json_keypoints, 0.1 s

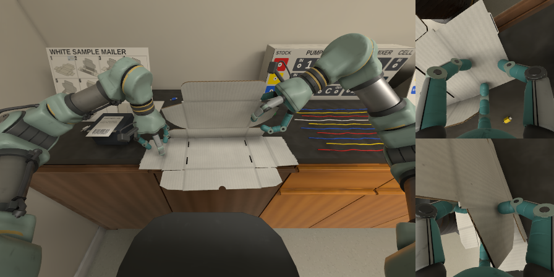R 444 -143 134, -3 71 -71, 65 -52 -55, 48, tips 0 -33 133, 27 16 133, -28 16 133. L 453 178 18, 1 -1 -100, -4 100 -1, 52, tips 0 34 147, 29 -17 147, -29 -18 147. Base. Head 0 43. Camera 104 -2 380, 73 0 -68, 0 -100 0
{"right": {"points": [447.6, -227.6, 218.6, 421.6, -125.0, 152.6, 466.1, -160.8, 114.9], "thumb": [0.0, -32.8, 133.2], "index": [27.0, 15.7, 132.7], "middle": [-28.3, 16.2, 132.9]}, "left": {"points": [451.6, 179.8, 137.8, 451.4, 214.1, 17.3, 454.1, 142.5, 18.2], "thumb": [0.0, 33.5, 146.6], "index": [29.0, -17.0, 146.7], "middle": [-29.4, -17.6, 147.2]}, "base": [0.0, 0.0, 0.000], "head": [0.000, 0.751]}

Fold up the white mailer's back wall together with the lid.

{"right": {"points": [478.5, -221.5, 227.1, 457.5, -116.3, 163.4, 491.6, -157.7, 120.7], "thumb": [0.0, -33.3, 132.5], "index": [27.4, 16.1, 133.2], "middle": [-28.4, 16.2, 132.8]}, "left": {"points": [451.6, 179.6, 117.8, 450.0, 224.6, -2.4, 453.0, 133.7, -2.1], "thumb": [0.0, 36.5, 148.6], "index": [45.0, -27.0, 150.8], "middle": [-36.4, -18.6, 149.2]}, "base": [0.0, 0.2, 0.000]}
